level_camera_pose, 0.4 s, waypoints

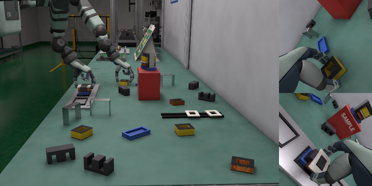R -239 293 1213, -1 100 -3, 100 1 4, 54, tips 13 6 104, 20 72 106, 6 72 105, -8 36 48. L -78 317 1442, 0 100 0, -99 0 12, 55, tips 13 -5 104, 20 -73 105, 5 -73 105, -9 -34 56. Base. Camera 342, 0 26 97, 100 -1 0
R440573553499600497600501504054t500500500i500500500m500500500r500500500 L481579610500600500401500512055t500500500i500500500m500500500r500500500 B500500500

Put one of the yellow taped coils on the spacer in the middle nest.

R440572553499600497600501504059t499496500i500504500m500504500r500499501 L481581610500600499401500511026t500489500i500508500m500508500r500500499
